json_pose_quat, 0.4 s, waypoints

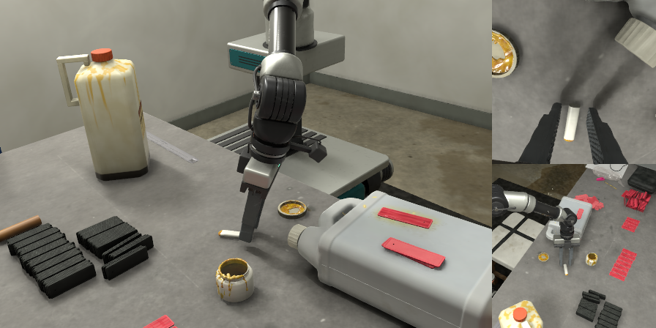R 411 -530 26, -22 -13 -97, 53 -85 0, 36. Camera 1020 -1039 576, -68 57 -46, 67 74 -6
{"arm": {"position": [0.411, -0.530, 0.026], "rotation": [0.034, 0.953, 0.274, -0.124], "gripper": 0.036}}

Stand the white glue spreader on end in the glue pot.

{"arm": {"position": [0.410, -0.530, 0.015], "rotation": [0.035, 0.953, 0.274, -0.124]}}
